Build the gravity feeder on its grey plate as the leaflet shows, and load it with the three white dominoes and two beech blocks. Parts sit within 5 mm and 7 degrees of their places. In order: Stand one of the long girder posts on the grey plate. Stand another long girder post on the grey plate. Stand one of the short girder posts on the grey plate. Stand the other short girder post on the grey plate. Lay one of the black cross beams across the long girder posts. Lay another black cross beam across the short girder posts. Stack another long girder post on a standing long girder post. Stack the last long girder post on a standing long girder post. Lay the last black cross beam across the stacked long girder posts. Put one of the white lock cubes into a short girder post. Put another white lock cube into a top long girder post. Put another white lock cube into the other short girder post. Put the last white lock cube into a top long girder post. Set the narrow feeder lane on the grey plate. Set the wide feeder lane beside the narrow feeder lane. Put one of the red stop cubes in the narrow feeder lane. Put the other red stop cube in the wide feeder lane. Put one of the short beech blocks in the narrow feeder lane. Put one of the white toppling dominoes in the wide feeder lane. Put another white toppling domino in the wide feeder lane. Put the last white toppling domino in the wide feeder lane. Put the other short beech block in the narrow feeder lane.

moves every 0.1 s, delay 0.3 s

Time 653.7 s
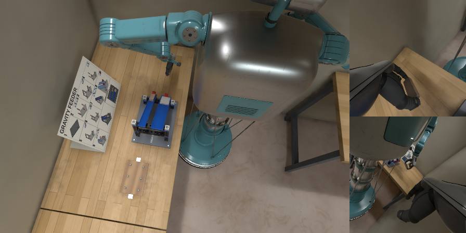C569 R623746452500600500400500500022t515522625i515573625m506543574e697709406 L502787430493595470470469410037t515488624i515417625m506455563e446684406

L482490471493497501500
L486492472494497501500
L489494474496498501500
L492496475496498501500
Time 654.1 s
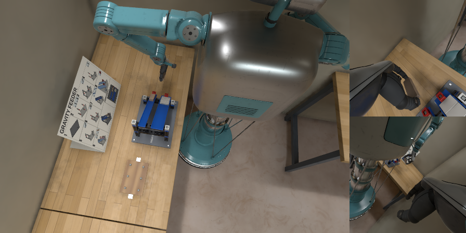C569 R623746453500600500400500500022t515522625i515573625m506543574e697709406 L493782417491591459477458412037t515488624i515417625m506455563e445672412

L492496475496498502500
L492496475496498502500
L491496475496498501500
L491496475496498501500
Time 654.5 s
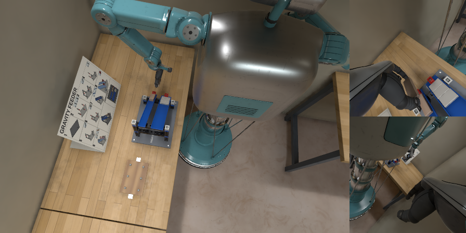C569 R623746452500600500400500500022t515522625i515573625m506543574e697709406 L488779406492588453480452414037t515488624i515417625m506455563e445665415

L491496475496498501500
L491496476496498501500
L492497476497498501500
L494501480498499501500
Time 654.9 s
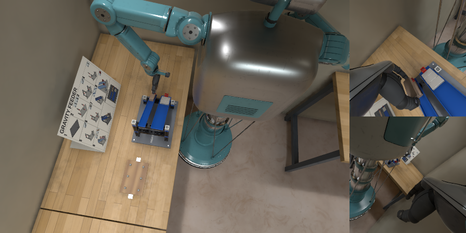C569 R623746453500600500400500500022t515522625i515573625m506543574e697709406 L484777396491585448484447417037t515488624i515417625m506455563e445663415

L496505485
L497509489499500500500
L498511491
L499511492
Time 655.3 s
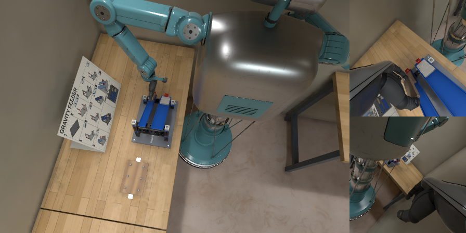C569 R623746453500600500400500500022t515522625i515573625m506543574e697709406 L480776386491583444487444418037t515488624i515417625m506455563e445663415

L499510493
L498509494
L499507495
hold
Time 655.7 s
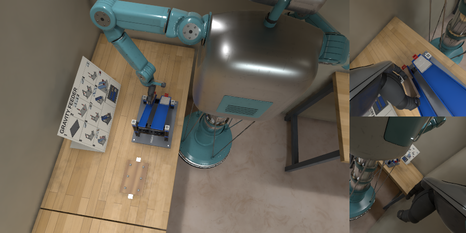C569 R623746452500600500400500500022t515522625i515573625m506543574e697709406 L479780382491582444487443419037t515488624i515417625m506455563e445667412

L500501499
hold
hold
hold
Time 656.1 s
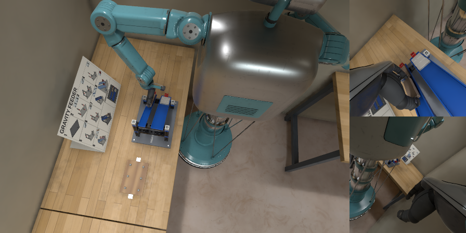C569 R623746452500600500400500500022t515522625i515573625m506543574e697709406 L478783380491582444487443419037t515488624i515417625m506455563e444670410

L500501499
L499502497
L498503496
L499503497
L499503498
L499502498
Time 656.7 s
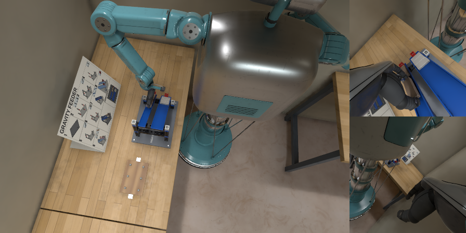C569 R623746453500600500400500500022t515522625i515573625m506543574e697709406 L478784379491582444487443419037t515488624i515417625m506455563e444671409

L500502499
Lt499493500
hold
hold
